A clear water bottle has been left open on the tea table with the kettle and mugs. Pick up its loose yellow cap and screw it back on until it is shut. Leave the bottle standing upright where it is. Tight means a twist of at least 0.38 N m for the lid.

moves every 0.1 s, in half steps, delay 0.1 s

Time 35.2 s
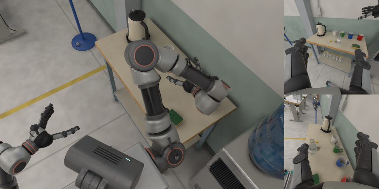C559 R545705408474529592588468535126t500425645i523574647m500574647r477574647e497639373 L412712350556519581581510442126t500576645i523426647m500426647r477426647e349771271

hold
B503500500
B511500500
B521500500
B531500500
B541500500
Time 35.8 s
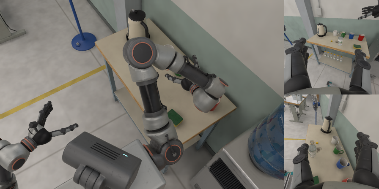C559 R543705412474529592588468535126t500425645i523574647m500574647r477574647e494639377 L409711354556519581581510442126t500576645i523426647m500426647r477426647e347771275

B549500500
B555501500
B560501500
B564500500
B566500500
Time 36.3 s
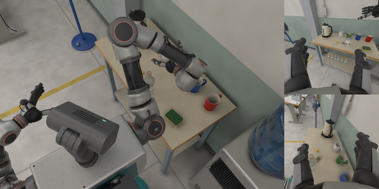C559 R526705438474529592588468535126t500425645i523574647m500574647r477574647e480639400 L393711380556519581581510442126t500576645i523426647m500426647r477426647e332771298

B566500500
B564500500
B560500500
B555500500
B549501500
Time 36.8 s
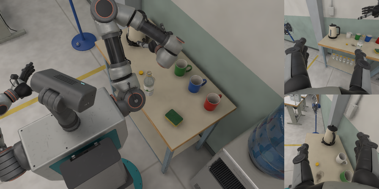C559 R507706468474529592588468535126t500425645i523574647m500574647r477574647e461639431 L374712410556519581581510442126t500576645i523426647m500426647r477426647e313771329

B541501500
B532500500
B523500500
B513500500
B504500498
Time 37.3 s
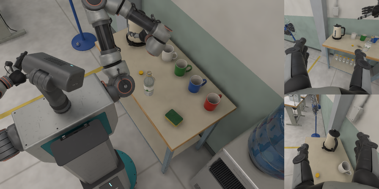C559 R497706485474530592588468535126t500425645i523574647m500574647r477574647e449639450 L363712427556519581581510442126t500576645i523426647m500426647r477426647e301771347

B499500494
B499500487
B500500479
B501500471
B501500464
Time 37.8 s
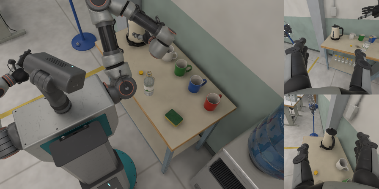C559 R506705479480529593590468530126t500425645i523574647m500574647r477574647e456639448 L369712430561519577577510437126t500576645i523426647m500426647r477426647e302771355

B500500457
B500500451
B500500445
B500500440
B500500435
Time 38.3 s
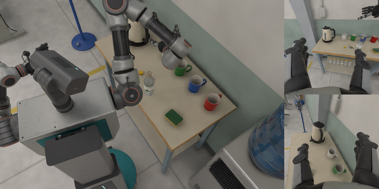C559 R532705461498529596594468511126t500425645i523574647m500574647r477574647e476639440 L388712439575519564563510423126t500576645i523426647m500426647r477426647e307771379

B500500430
B500500427
B500500424
B500500421
B500500419
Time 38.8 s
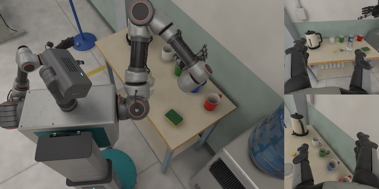C559 R559705430522529593594468487126t500425645i523574647m500574647r477574647e498639427 L415712446588519543542510410126t500576645i523426647m500426647r477426647e319771405

B500500418
B500500418
B500500419
B500500420
B500500421
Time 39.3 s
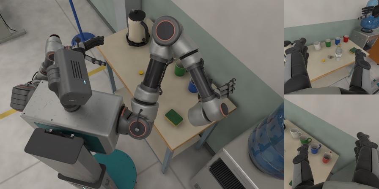C559 R581705385550529581585468459126t500425645i523574647m500574647r477574647e521639400 L448712444597519513511510401126t500576645i523426647m500426647r477426647e345771435

B500500423
B500500427
B500500431
B500500435
B500500440
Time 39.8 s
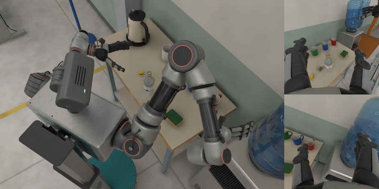C559 R587705340571529564570468436126t500425645i523574647m500574647r477574647e534639371 L477712434597519485483510402126t500576645i523426647m500426647r477426647e375771455

B500500446
B500500452
B500500458
B500500464
B500500471
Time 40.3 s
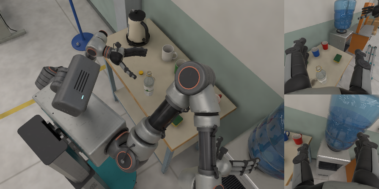C559 R584705309582529549557468424126t500425645i523574647m500574647r477574647e538639349 L494712423593519467465510407126t500576645i523426647m500426647r477426647e400771463

B500500479
B500500487
B500500494
hold
hold
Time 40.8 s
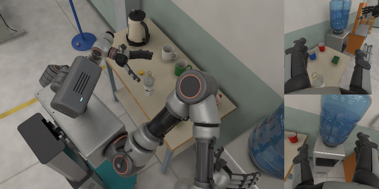C559 R582705300585529544552468421126t500425645i523574647m500574647r477574647e539639341 L498712419591519462460510409126t500576645i523426647m500426647r477426647e409771464

hold
hold
hold
Li500497499r500497499
Li500488494r500488494
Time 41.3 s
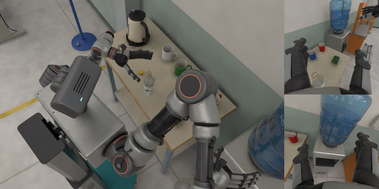C559 R582705300585529544552468421126t500425645i523574647m500574647r477574647e539639341 L498712419591519462460510409126t500576645i523425646m500426647r477425646e408771464

Li500486493r500486493
Li500481489r500481489
Li500485491r500485491
Li500487491r500487491
Li500491493r500491493
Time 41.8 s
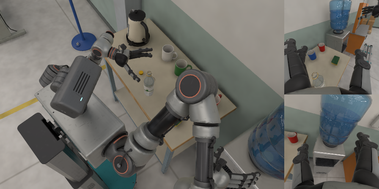C559 R582705300585529544552468421126t500425645i523574647m500574647r477574647e539639341 L498712419591519462460510409126t500576645i523402633m500426647r477402633e408771464

hold
Rt500501500i500499500m500499500r500499500 Lt500498500m500502500
R492500495500498500500t500505500i500495500m500495500r500495500e494486480 L498502502498500502500t500493500m500507500
R481498486e486468453 L498504506496498504500t500488500m500512500
R461494469504496504500t500504500i500496500m500496500r500496500e470446422 L495508510495496506500t500489500m500511500
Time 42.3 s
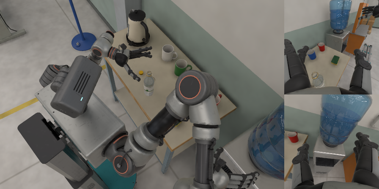C559 R581705300584529545553468421125t500428645i523570647m500570647r477570647e538637339 L498712420590519462460508409123t500571645i523398630m500431647r477398630e408771464

R440490455505496508500t500505502i500498501m500498501r500498501e448432398 L493512515491496509500t500490500m500511500
R417480447507500513500t500499500i500500499m500500499r500500499e438440425 L490516521487494515500t500493500m500511500
R401466446508508523500t500503501i500499500m500499500r500499500e440462473 L488520529486490519500t500494500m500511500
R398452456509522533500t500512502i500494501m500494501r500494501e441482541 L487526537480488522500t500494499m500511499
R399440472509536537500t500499499i500500499m500500499r500500499e446502597 L487532543476486524500t500493499m500511500
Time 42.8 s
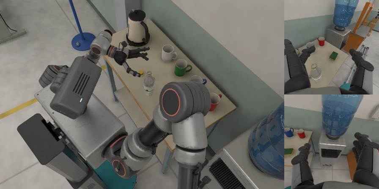C559 R560700286581537544554481418118t500431646i523567647m500567647r477567647e525623321 L496716425590527465466493406093t500559646i523398630m500448647r477398630e404771465

R409434491507548536500t500501500i500499500m500499500r500499500 L486536547476484526500t500492499m500512500
R424432508505556532500t500494498i500503499m500503499r500503499 L486534545476482528500t500492499m500511500
R444438525500562520500e508608674 L487534541474480528500t500491500m500505500
R463444539493564511500e541648663 L491534539474480526500t500491500m500505500
R482452554486562499500t500499499e562682639 L493534539476478526500t500491500
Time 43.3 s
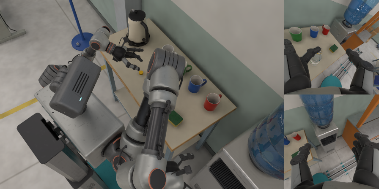C559 R538683286582558504509494401118t500431646i523567647m500567647r477567647e516636357 L492726437587541471487463408068t500548645i523398630m500462647r477398630e397770467

R493460563481558488500e556706616 L493534537478478526500t500491500
R504472568476552478500e530728596 L491532533480478524500t500499500i500499499m500504500r500499499
R510480573472544472500e514744567 L488530531480478522500t500492499i500501501m500516497r500501501
R519488581467534465500 L490530531480476522500t500496500i500499499m500499500r500499499
R527500586463524459500 L494530529480476522500t500491499i500500499m500508498r500500499
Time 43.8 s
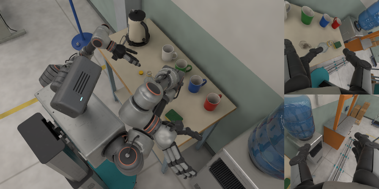C559 R537673302579538451457477413119t500431645i523567647m500567647r477567647e528693387 L489736447581555479516444418049t500539645i523399631m500472646r477399631e392769468

R536514593460512457500 L496530528482476522500t500499500i500498498m500492501r500498498
R540532601458500455500e516750380 L496532528482472522500
R541550605458486455500e511728339 L494532527482470520500
R541566603461472459500e474702324 L494532525480470520500r500496496
R538576599465460467500e451666319 L496534526482470520500i500497497r500497497
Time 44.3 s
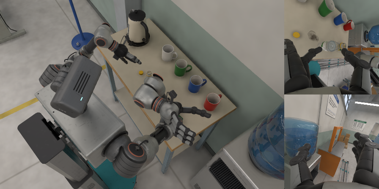C559 R547679329581482444442469425119t500431645i523567647m500567647r477567647e533761363 L488745456573567487547437439053t500536644i523400631m500466646r477400631e390768469

R530584598470450474500 L496534526484468519500
R522590593474444482500 L496534524484468519500i500497497r500498498e512502499
R515596589477438490500 L500532524484468519500e512502499
R507596588480434496500 L502532522483466517500e499486512
R497596585482434503500 L500534520485464517500e493482517
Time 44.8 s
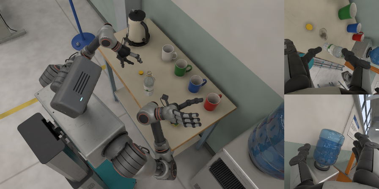C559 R554702356590456495474458413119t500431645i523567647m500567646r477567646e525790314 L487754463563578495573439468054t500537644i523400631m500465646r477400632e391768469

R485596584485434509500 L500534520487464517500e499486512
R475596582485432515500 L502532522487464515500e499480514
R468594579486432519500 L502534520487464515500e503486512
R460590576486434523500 L503534516489464515500e507488511
R452588572486436527500 L505534514491462513500e509486511
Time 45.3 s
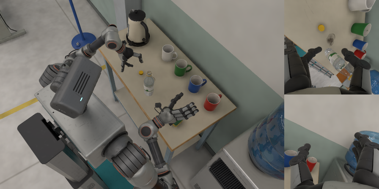C559 R547727379578467553532447421119t500431645i523567646m500567646r477567646e527786282 L487764468550586504586450504054t500537644i523400631m500465646r477400632e391764472

R443586567486438531500 L505534514491462513500e509482513
R439582563487440533500 L505532514491462513500e511482513
R436576557485442537500 L505532514493462513500e513482513
R434570552483444540500 L507532511495464510500e515484511
R434564548481446542500 L507528509497466508500e517492507
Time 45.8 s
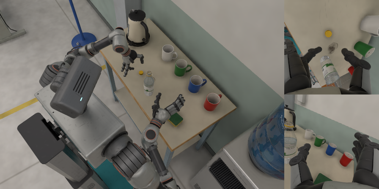C559 R531749397543495590581458459119t500431645i523567646m500567646r477568646e533779271 L488774472536592513583462540054t500537644i523400631m500465646r477400632e394759476

R435556541479448544500 L504524506497470506500e515490507
R441548535479454544500 L504522506497474506500e513486509
R448538526481460540500 L504518504498480504500e511484509
R459528519483470532500 L504514502498484504500e509486507
R471518512486478523500 L504510502500488502500e508490505
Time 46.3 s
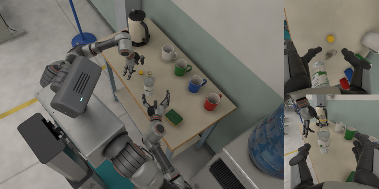C559 R514762408501518598599489501119t500431645i523567646m500567646r477568646e543772274 L489780474527595518573467560054t500537644i523400631m500465646r477400632e397756478

R481512510489484517500 L502506502500492502500
R488508505493490511500
hold
hold
hold
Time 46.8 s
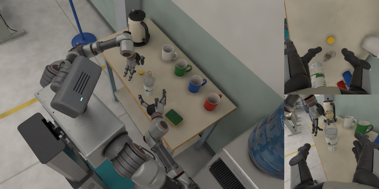C559 R510764409489524596599500512119t500431645i523567646m500567646r477568646e549768278 L490781474525595520570469564054t500537644i523400631m500465646r477400632e399755479

hold
R499506508t500502500i500498500m500498500r500498500 L502506502498498500500t500499500i500498498m500501500
R497514516502500502500t500508500i500492500m500492500r500492500 L504510504496494502500
R498526528t500509500i500496500m500496500r500496500 L508516505493492507500t500492499i500499499m500513498r500498498
R497536540504500500500t500509502i500496501m500496501r500496501 L511524507489488509500t500498500i500497497m500502500r500497497e520496500
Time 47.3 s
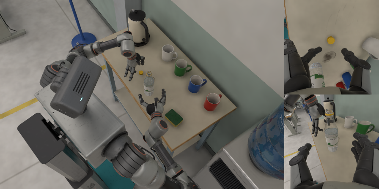C559 R510766412489523597599500512110t500435645i523563647m500563647r477563647e548769279 L490783475523596518569471567052t500536644i523400632m500466646r477400632e399755478

R495546557506500500500t500498500i500498500m500498500r500498500 L513532509485484511500t500495500i500497497m500506499r500497497e524488504
R493550567508500501500t500499500i500495500m500495500r500495500 L513536511485480513500t500499501i500496496m500497501r500497498e530492502
R494544569508500501500t500500499 L513538511483478515500e534494499
R493534563506500502500t500503499i500496500m500496500r500496500 L511536507483478515500r500496496e534492499
R494522549506500502500t500504500 L508532505487480515500r500498498e530496498
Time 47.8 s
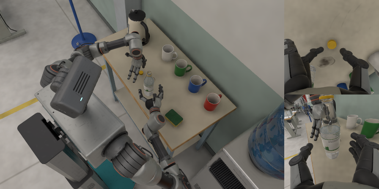C559 R508778429488517598599500512102t500438645i523558647m500558647r477558647e539781290 L493792477508599506558490581044t500532645i523401632m500470646r477399631e407754479

R495514535t500504500 L506528503489484513500
R496508524502500500500t500510501i500495500m500494500r500494500 L502522502
R497502516502500500500t500501500i500499500m500499500r500499500 L500514502
R499500510t500506500i500497500m500497500r500497500 L500510500
Rt500498499i500502500m500503500r500503500 L500506500500500500500
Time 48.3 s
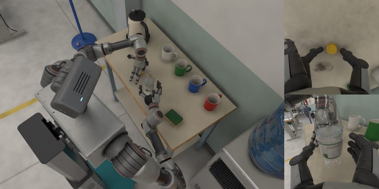C559 R507781437488514598599500512091t500445646i523554647m500553647r477553647e533786299 L494798478500600500550500586045t500532645i523401632m500470646r477398629e412754477

R502502502
R502502502
Rt500498500
hold
Rt500504500i500498500m500498500r500498500 Lt500497500i500497497m500502500
